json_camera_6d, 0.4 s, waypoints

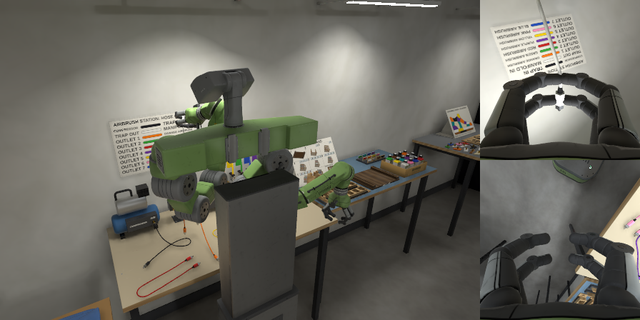R 449 282 1322, 2 92 39, -80 -22 56, 25, tips 19 -21 131, 18 21 131, -18 21 131, -18 -21 131. L -269 -173 1307, -70 14 70, -71 -6 -70, 0, tips 19 6 129, 18 -4 129, -18 -11 128, -18 11 129. Base. Camera 982, -3 -92 -39
{"right": {"position": [0.449, 0.282, 1.322], "rotation": [-0.602, 0.321, -0.731, -0.798, -0.217, 0.562], "gripper": 0.025, "thumb": [0.019, -0.021, 0.131], "index": [0.018, 0.021, 0.131], "middle": [-0.018, 0.021, 0.131], "ring": [-0.018, -0.021, 0.131]}, "left": {"position": [-0.269, -0.173, 1.307], "rotation": [0.062, 0.988, -0.140, -0.709, -0.055, -0.703], "gripper": 0.000, "thumb": [0.019, 0.006, 0.129], "index": [0.018, -0.004, 0.129], "middle": [-0.018, -0.011, 0.128], "ring": [-0.018, 0.011, 0.129]}, "base": [0.000, 0.000, 0.000]}

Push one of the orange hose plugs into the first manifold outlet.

{"right": {"position": [0.449, 0.282, 1.322], "rotation": [-0.602, 0.323, -0.730, -0.798, -0.217, 0.562], "gripper": 0.025, "thumb": [0.019, -0.021, 0.130], "index": [0.018, 0.021, 0.130], "middle": [-0.018, 0.021, 0.131], "ring": [-0.018, -0.020, 0.131]}, "left": {"position": [-0.261, -0.175, 1.311], "rotation": [0.063, 0.988, -0.139, -0.711, -0.054, -0.701], "gripper": 0.000, "thumb": [0.018, -0.008, 0.118], "index": [0.018, 0.019, 0.110], "middle": [-0.018, 0.012, 0.113], "ring": [-0.018, -0.013, 0.111]}, "base": [0.000, 0.009, 0.000]}
